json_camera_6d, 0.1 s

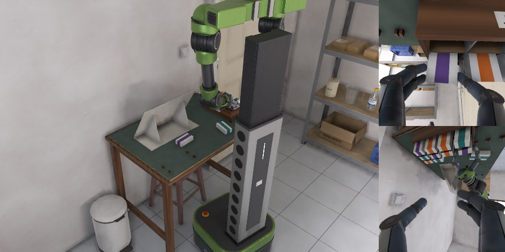R 416 -421 2482, -84 54 4, 40 67 -63, 57, tips 0 -38 146, 12 37 147, -12 37 147. L 311 -164 2507, 55 17 82, -69 -46 56, 56, tips 0 36 145, 12 -37 147, -12 -37 146. Base. Camera 2168, 0 -83 -55
{"right": {"position": [0.416, -0.421, 2.482], "rotation": [0.363, 0.511, 0.780, 0.398, 0.671, -0.625], "gripper": 0.057, "thumb": [0.000, -0.038, 0.146], "index": [0.012, 0.037, 0.147], "middle": [-0.012, 0.037, 0.147]}, "left": {"position": [0.311, -0.164, 2.507], "rotation": [-0.471, 0.872, 0.135, -0.689, -0.459, 0.561], "gripper": 0.056, "thumb": [0.000, 0.036, 0.145], "index": [0.012, -0.037, 0.147], "middle": [-0.012, -0.037, 0.146]}, "base": [0.000, 0.000, 0.000]}

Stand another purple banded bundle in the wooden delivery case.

{"right": {"position": [0.416, -0.421, 2.481], "rotation": [0.363, 0.510, 0.780, 0.398, 0.672, -0.625], "gripper": 0.057, "thumb": [0.000, -0.037, 0.146], "index": [0.012, 0.037, 0.147], "middle": [-0.012, 0.037, 0.147]}, "left": {"position": [0.311, -0.167, 2.505], "rotation": [-0.471, 0.872, 0.135, -0.689, -0.459, 0.561], "gripper": 0.055, "thumb": [0.000, 0.036, 0.145], "index": [0.012, -0.037, 0.147], "middle": [-0.012, -0.037, 0.146]}, "base": [0.000, 0.000, 0.000]}
